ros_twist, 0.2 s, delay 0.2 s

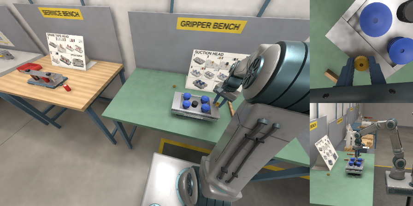R 484 -95 120, 0 0 -100, 64 76 0, 25. Base. Head 14 49. Camera -1 169 589, 64 16 -75, 25 -97 0

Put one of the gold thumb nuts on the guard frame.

twist: {linear: {x: 0.000, y: 0.002, z: -0.009}, angular: {x: 0.00, y: 0.00, z: 0.00}}
gripper: {position: 0.015}
cmd_vel: {linear: {x: 0.000, y: 0.000}, angular: {z: 0.00}}
head: {pan: 0.00, tilt: 0.00}
